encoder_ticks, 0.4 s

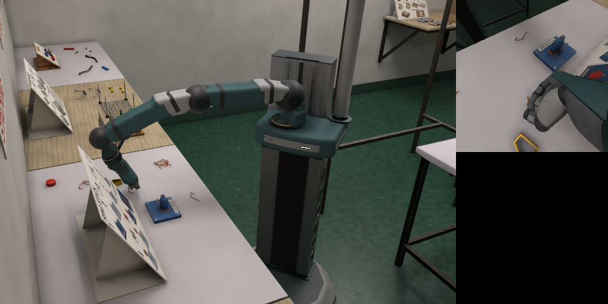R joints 49 81 34 87 -108, 418 -470 28, -51 -28 -81, 28 84 -47, 0, tips 18 38 106, 19 52 107, 7 45 63. Torso joints 705. Base. Camera 1541 435 916, -80 -37 -47, -42 91 2
2607,2965,2432,3042,820,0,18,38,106,19,52,107,7,45,63,705,0,0,2048

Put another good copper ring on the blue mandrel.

2603,2987,2409,3056,720,0,19,42,104,20,49,106,7,45,63,705,0,0,2048
